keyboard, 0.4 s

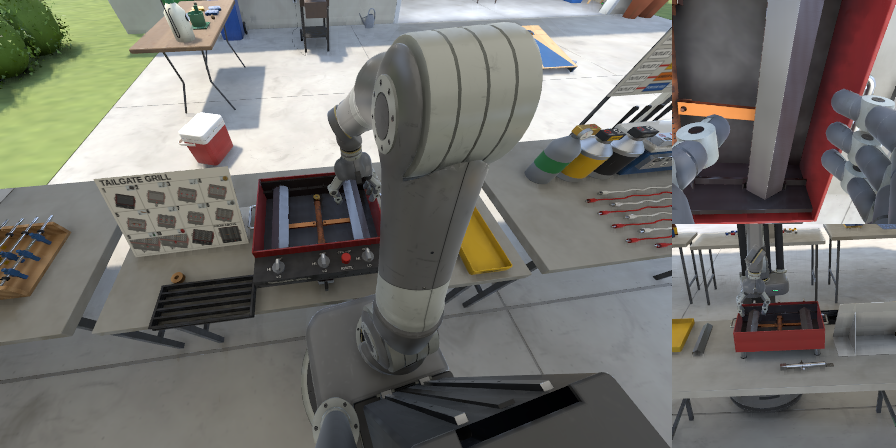R 68 577 530, 14 99 3, 96 -14 25, 85, tips 0 -60 176, 30 48 178, 0 48 178, -30 48 178. Base. Head -15 55. Camera 773, 0 82 57, 100 0 0

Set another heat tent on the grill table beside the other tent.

> d2 f10 e6 l1 x14 thumb 0 3 0 index 0 -3 0 middle 0 -3 0 ring 0 -4 0
